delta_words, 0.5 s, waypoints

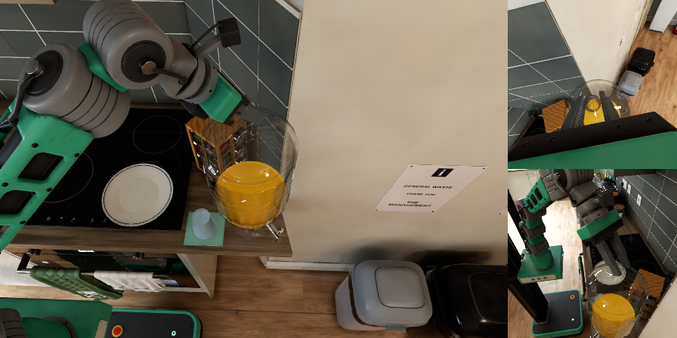R -5 423 385, 49 79 37, 60 0 -80, 31. Camera 938, 0 85 52, 100 0 0

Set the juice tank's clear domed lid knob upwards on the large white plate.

R up 18 tipaway 0 close 31
